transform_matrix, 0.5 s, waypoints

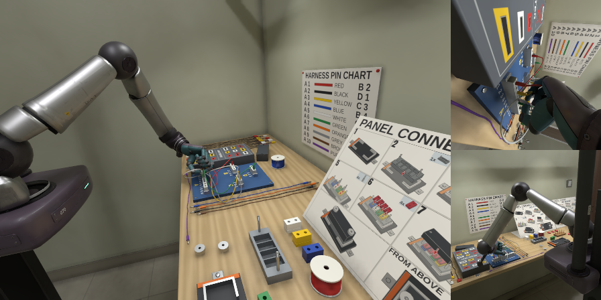R 483 224 55, 0 -82 -58, 100 0 0, 0, tips 18 36 106, 19 59 107, 7 43 71, -10 41 64, -22 39 58. Base. Camera 482 -495 405, 13 93 -35, 98 -18 -12
matrix: 0.004 1.000 -0.001 0.483 0.579 -0.003 -0.815 0.224 -0.815 0.003 -0.579 0.055; gripper: 0.000; thumb: 0.018 0.036 0.106; index: 0.019 0.059 0.107; middle: 0.007 0.043 0.071; ring: -0.010 0.041 0.064; little: -0.022 0.039 0.058
base: 0.000 0.000 0.000

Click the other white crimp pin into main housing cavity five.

matrix: 0.006 1.000 0.001 0.488 0.613 -0.003 -0.790 0.223 -0.790 0.005 -0.613 0.066; gripper: 0.002; thumb: 0.018 0.035 0.106; index: 0.018 0.058 0.108; middle: 0.007 0.043 0.075; ring: -0.010 0.040 0.066; little: -0.021 0.039 0.059
